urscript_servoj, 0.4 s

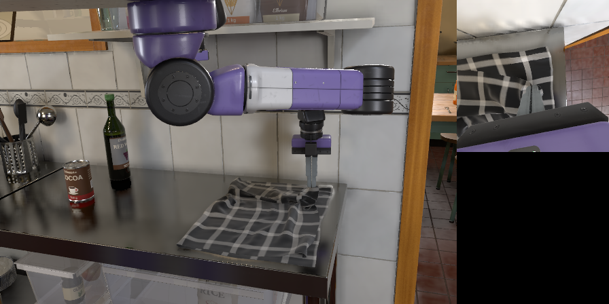R joints 18 85 -101 96 -97 78 -152, 788 243 931, 2 1 -100, 78 -63 1, 1. Torso joints 479. Camera 56 -740 1416, 41 86 -30, 90 -44 -5
servoj([0.3079, 1.4914, -1.7709, 1.6768, -1.6936, 1.3644, -2.6451])
rq_move(252)
set_torso([0.479])

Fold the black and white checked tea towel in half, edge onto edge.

servoj([0.2420, 1.5122, -1.7578, 1.5793, -1.7548, 1.3111, -2.6876])
rq_move(250)
